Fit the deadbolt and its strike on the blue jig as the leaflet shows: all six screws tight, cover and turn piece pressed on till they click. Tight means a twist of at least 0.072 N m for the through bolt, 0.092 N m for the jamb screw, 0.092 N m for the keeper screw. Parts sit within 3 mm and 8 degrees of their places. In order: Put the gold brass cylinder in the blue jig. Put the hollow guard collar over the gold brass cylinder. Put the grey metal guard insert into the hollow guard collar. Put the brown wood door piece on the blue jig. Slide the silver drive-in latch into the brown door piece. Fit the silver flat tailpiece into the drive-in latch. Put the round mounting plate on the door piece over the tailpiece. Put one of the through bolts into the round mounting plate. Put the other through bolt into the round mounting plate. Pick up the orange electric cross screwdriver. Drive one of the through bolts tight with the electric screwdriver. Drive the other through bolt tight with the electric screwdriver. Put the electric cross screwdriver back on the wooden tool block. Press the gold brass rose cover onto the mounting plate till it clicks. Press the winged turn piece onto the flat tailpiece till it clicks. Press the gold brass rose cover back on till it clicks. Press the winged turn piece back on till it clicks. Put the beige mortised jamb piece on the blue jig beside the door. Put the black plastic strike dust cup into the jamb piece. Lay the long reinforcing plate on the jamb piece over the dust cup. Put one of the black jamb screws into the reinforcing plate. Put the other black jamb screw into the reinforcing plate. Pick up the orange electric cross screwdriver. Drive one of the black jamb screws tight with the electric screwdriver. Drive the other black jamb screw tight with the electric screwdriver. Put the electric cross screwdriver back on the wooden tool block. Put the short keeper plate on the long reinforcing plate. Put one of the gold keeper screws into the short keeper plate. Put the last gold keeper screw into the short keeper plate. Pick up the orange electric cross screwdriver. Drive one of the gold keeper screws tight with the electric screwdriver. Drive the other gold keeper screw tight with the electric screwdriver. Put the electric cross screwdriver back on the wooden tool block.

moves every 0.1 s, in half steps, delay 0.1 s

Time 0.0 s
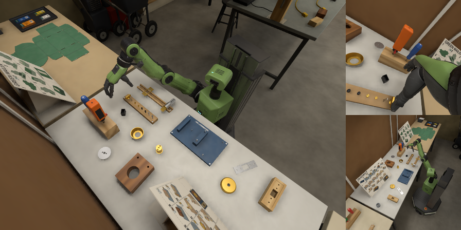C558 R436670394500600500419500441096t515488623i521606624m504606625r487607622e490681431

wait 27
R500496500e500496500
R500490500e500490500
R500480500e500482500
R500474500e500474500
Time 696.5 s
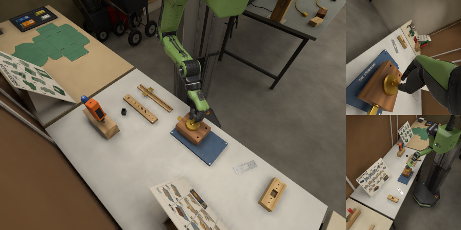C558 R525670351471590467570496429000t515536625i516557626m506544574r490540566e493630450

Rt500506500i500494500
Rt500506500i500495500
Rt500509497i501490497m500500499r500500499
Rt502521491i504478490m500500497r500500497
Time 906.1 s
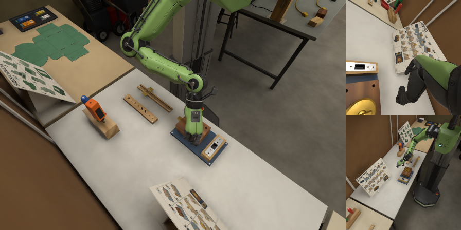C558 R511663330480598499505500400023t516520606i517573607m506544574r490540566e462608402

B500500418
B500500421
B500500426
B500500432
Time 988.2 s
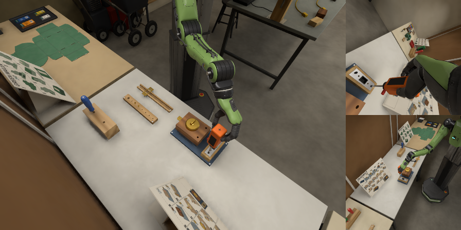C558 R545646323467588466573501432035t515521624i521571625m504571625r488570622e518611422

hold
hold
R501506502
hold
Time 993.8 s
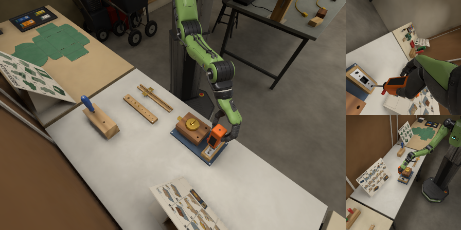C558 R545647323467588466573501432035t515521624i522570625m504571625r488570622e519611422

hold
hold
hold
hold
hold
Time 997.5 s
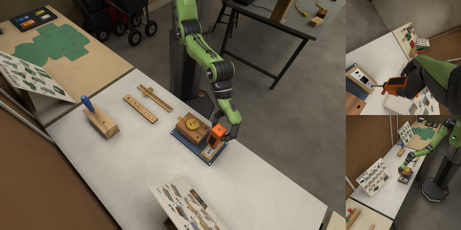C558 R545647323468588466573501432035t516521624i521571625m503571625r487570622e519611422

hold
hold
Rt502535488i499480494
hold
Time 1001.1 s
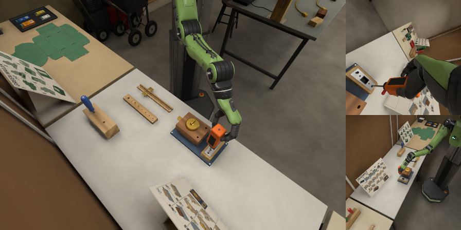C558 R545648323467588466573501432035t515521624i520570625m504571625r487570622e518611422

hold
hold
Rt503535488m501488496
hold
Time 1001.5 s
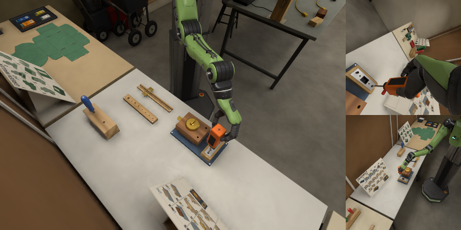C558 R545648323467588466573501432035t515521624i520570625m504571625r487570622e518611422

hold
hold
hold
hold
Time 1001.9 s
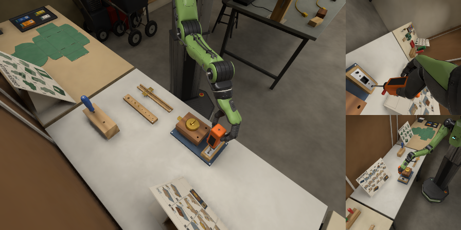C558 R545648323467588466573501432035t514520624i521569625m504571625r487570622e518611422

hold
hold
hold
hold
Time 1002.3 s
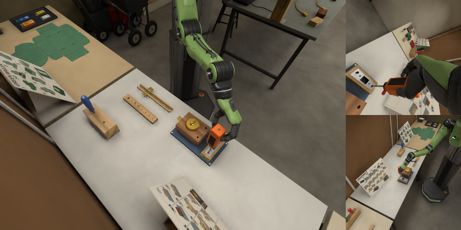C558 R545648323467588466573501432035t514520624i520569625m504571625r487570622e518611422

hold
hold
hold
hold
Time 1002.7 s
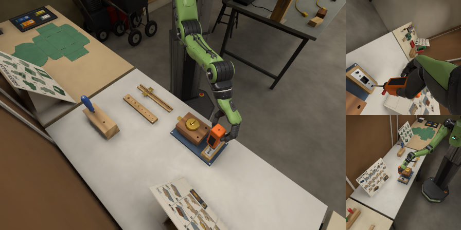C558 R545648323467588466573501432035t514520624i520569625m504571625r487570622e518612422

Rt507537487i500483495
hold
hold
Rt504536488r500494498
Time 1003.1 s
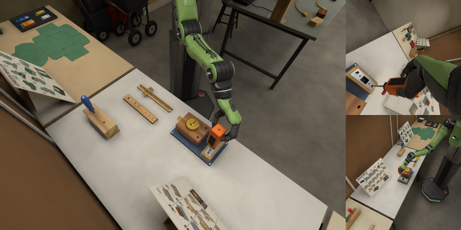C558 R545648323467588466573501432034t515520624i522569625m504571625r488570622e518611422

hold
hold
hold
hold
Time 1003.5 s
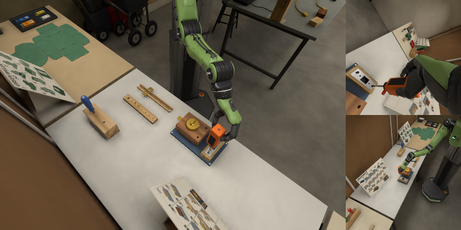C558 R545648323467588466573501432034t516520624i522569625m504571625r487569621e518611422

hold
hold
hold
hold
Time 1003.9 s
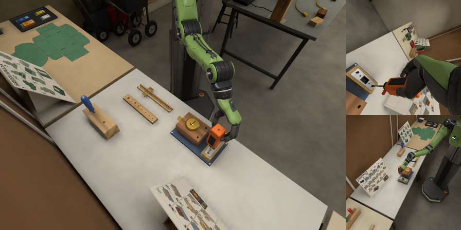C558 R545648323467588466573501432034t515520624i522568625m504571625r487570621e518611422

hold
hold
hold
hold
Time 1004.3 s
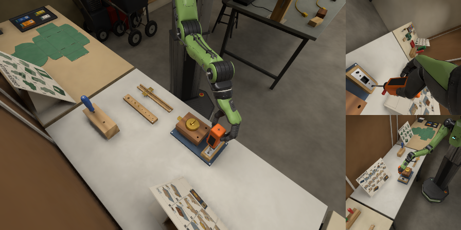C558 R545648323467588466573501432034t515520624i522568625m504571625r487570621e518611422

hold
hold
hold
hold
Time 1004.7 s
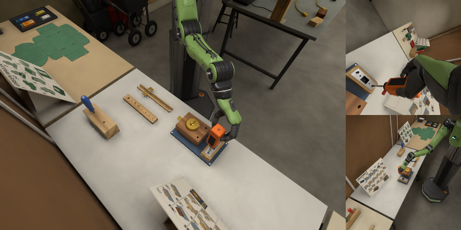C558 R545648323467588466573501432034t515520624i522568625m504571625r487569621e518611422

hold
hold
hold
hold
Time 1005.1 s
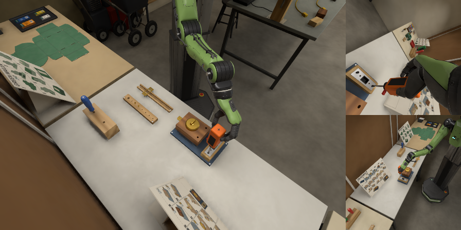C558 R545648323467588466573501432034t515520624i522568625m504571625r487569621e518611422

hold
Rt505537487i498485496r501495499
hold
hold
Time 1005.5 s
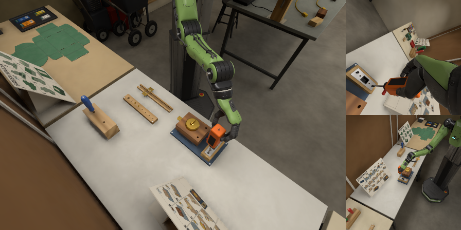C558 R545648323467588466573501432034t515520624i521568625m504571625r487570621e518611422

hold
hold
hold
R499506496
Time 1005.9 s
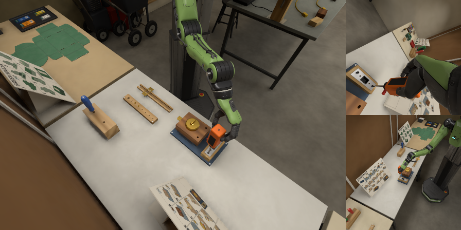C558 R545648323467588466573501432034t516521624i521569625m504571625r487570621e518611422

hold
hold
hold
hold
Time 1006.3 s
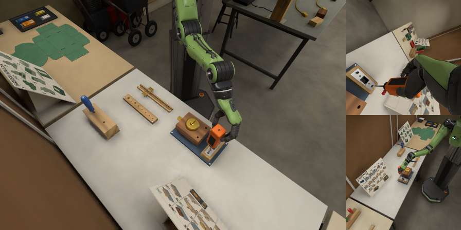C558 R545648323467588466573501432034t516521624i521569625m504571625r487570621e518611422

hold
hold
hold
Rt503535488i499483495m501487495r501494499
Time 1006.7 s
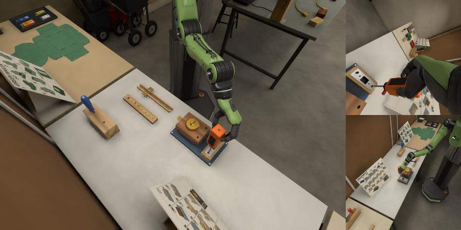C558 R545648323467588466573501432034t516521624i520569625m504571625r487570621e518611422

hold
hold
hold
hold
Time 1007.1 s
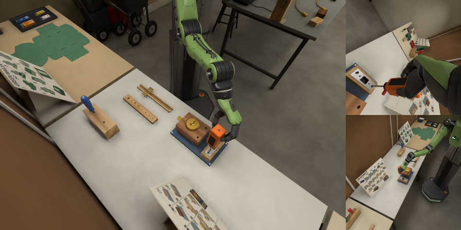C558 R545648323467588466573501432034t515521624i520569625m504571625r488570622e518611422

hold
hold
hold
hold
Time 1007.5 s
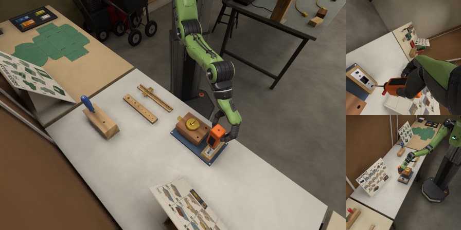C558 R545648323467588467573501432034t515521624i520568625m504571625r488570622e518611422

hold
hold
hold
hold
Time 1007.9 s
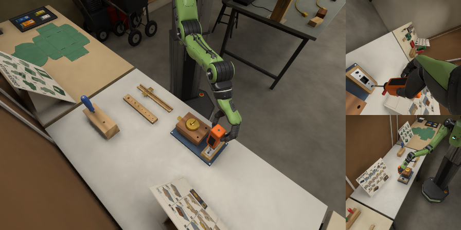C558 R545648323467588466573501432034t515521624i520568625m504571625r488570622e518611422

hold
hold
hold
hold
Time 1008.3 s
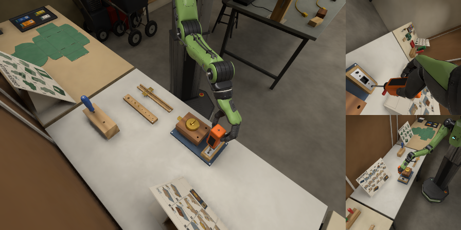C558 R545648323467588466573501432034t515521624i520568625m504571625r488570622e519611422

hold
hold
hold
hold
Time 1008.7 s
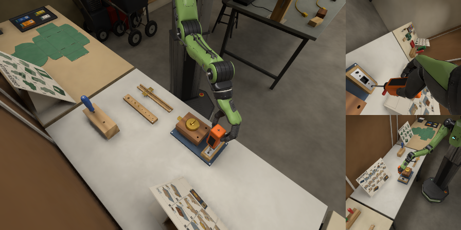C558 R545648323467588466573501432034t515521624i520568625m504571625r488570622e518611422

hold
hold
hold
hold
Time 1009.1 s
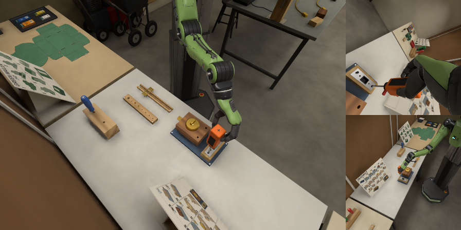C558 R545648323467588467573501432034t515520624i520568625m504571625r488570622e518611422

hold
hold
Rt505537487i500485496m501488496r500493498
hold
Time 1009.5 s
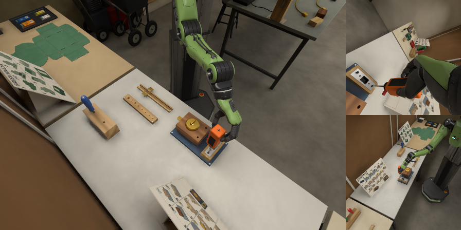C558 R545648323467588467573501432034t515520624i520568625m504571625r488570622e518611422

hold
hold
hold
hold
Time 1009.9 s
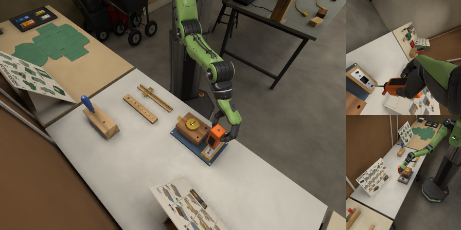C558 R545648323467588466573501432033t515521624i520568625m504571625r487570622e519611422

Rt502535487
hold
hold
hold
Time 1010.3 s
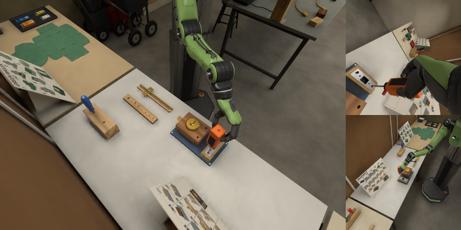C558 R545648323467588466573501432033t515521624i521568625m504571625r487570622e518611422

hold
hold
hold
hold
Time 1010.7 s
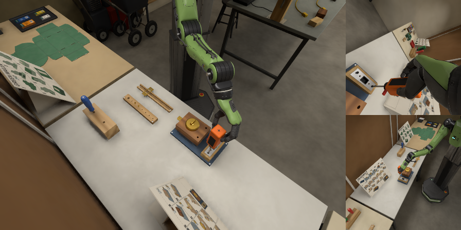C558 R545648323467588466573501432033t515521624i521567625m504571625r487570622e519611422

hold
R497500499
R499494498
R499490498
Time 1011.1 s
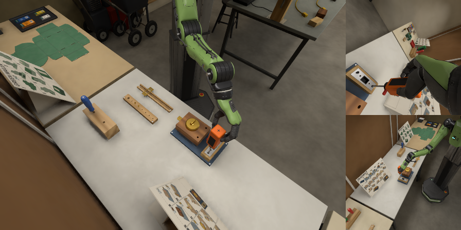C558 R545648323467588466573501432033t515522624i521567625m504572625r487570622e518611422

R499486498
R499478498t500533488m501486494
R499472498
R500472500t498533489
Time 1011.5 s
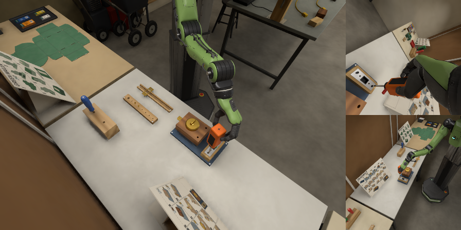C558 R545646323467589467573501432032t518523624i521568625m504572625r487569622e519611422

R500474500
hold
Rt497533489
hold
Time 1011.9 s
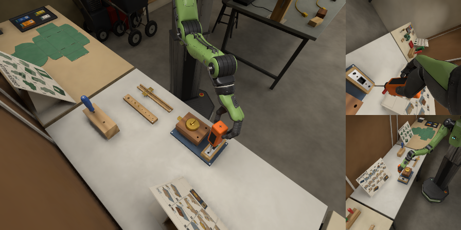C558 R545642323467588467573501431032t518523624i521568625m503572625r487569622e519611421

R498496501t496533488r501493498
hold
hold
hold
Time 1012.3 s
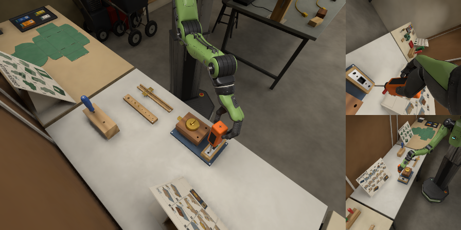C558 R545642323467588467573501431032t518523624i521568625m503572625r487569622e519611421

hold
Rt495533488
R501498502
R507496508500498500500
R514494517500496500500
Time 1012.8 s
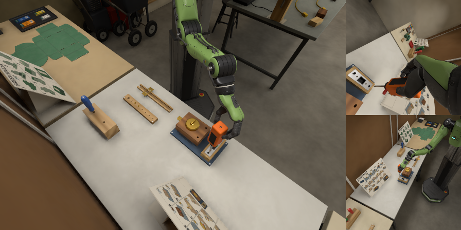C558 R545642323468589467573501432032t516523624i521568625m503572625r487570622e519611421

R524492528500492500500
R530492536499490503500
R535490544501486502500
R537488545500486500500
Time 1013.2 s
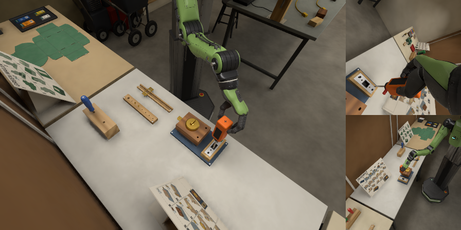C558 R551640330470588464578501437032t516523624i521567625m503572625r487570622e522614426

R537494543500488500500t495532488r502493498
R534502540500488500500
R527508533500490500500
R520510523500492500500
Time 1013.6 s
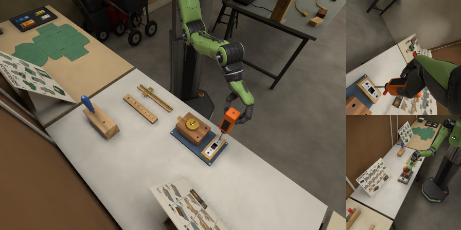C558 R558640338473588462583501444032t514522624i521567625m503572625r488571622e525617432

R511506513
hold
hold
hold
hold
